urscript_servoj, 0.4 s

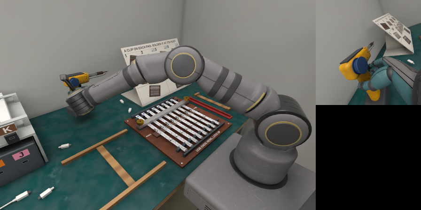R joints -25 59 20 63 77 -60 19, 688 259 133, 91 29 -30, 26 -95 -15, 34, tips 15 20 106, 20 72 107, 2 61 105. Torso joints 478. Base. Camera 22 441 450, 61 -59 -52, -69 -73 2
servoj([-0.4281, 1.0299, 0.3470, 1.0994, 1.3500, -1.0486, 0.3316])
rq_move(146)
set_thumb([0.015, 0.020, 0.106])
set_index([0.020, 0.072, 0.107])
set_middle([0.002, 0.061, 0.105])
set_torso([0.478])
set_base([0.000, 0.000, 0.0000])

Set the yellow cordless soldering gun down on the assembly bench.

servoj([-0.4152, 1.0718, 0.3357, 1.0463, 1.3303, -0.9824, 0.2403])
rq_move(194)
set_thumb([0.018, 0.052, 0.095])
set_index([0.019, 0.054, 0.106])
set_middle([0.003, 0.046, 0.100])
